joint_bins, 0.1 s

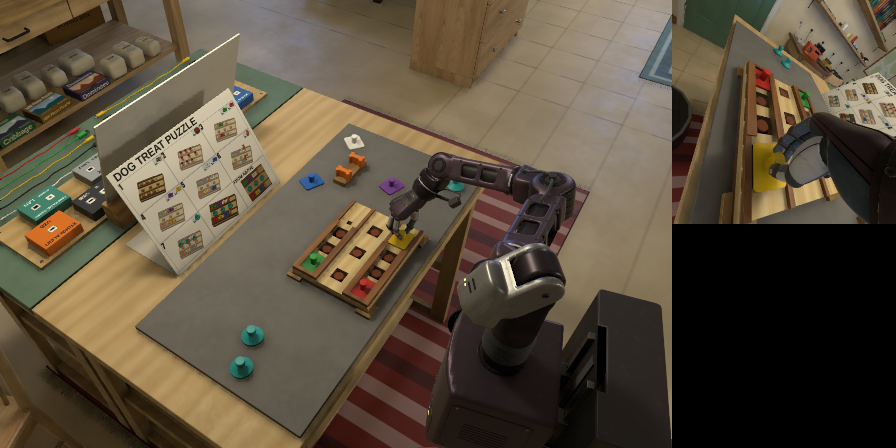R joints 93 111 -109 93 125 -59 -73, 259 -489 70, 2 2 -100, 76 65 3, 10, tips 13 27 104, 20 50 105, 5 49 105, -8 36 47, -18 35 43. Torso joints 633. Base. Camera 115 467 1120, 22 -65 -73, -95 -32 0

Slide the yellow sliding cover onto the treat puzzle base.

127 129 129 132 127 130 131 0 128 128 128 128 128 128 128 128 128 128 128 128 128 128 128 128 128 128 128
